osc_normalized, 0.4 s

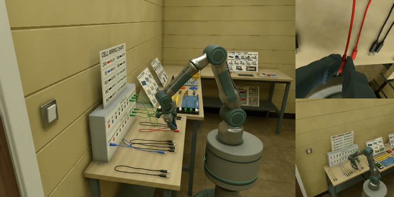R 377 100 62, -22 -38 -90, 7 -92 38, 9. Base. Camera 125 1365 716, 30 -89 -34, -95 -32 0

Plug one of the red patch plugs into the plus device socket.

[0.227, 0.350, 0.070, 0.049, -0.018, -0.740, 0.90, 0.000, 0.000, 0.000]
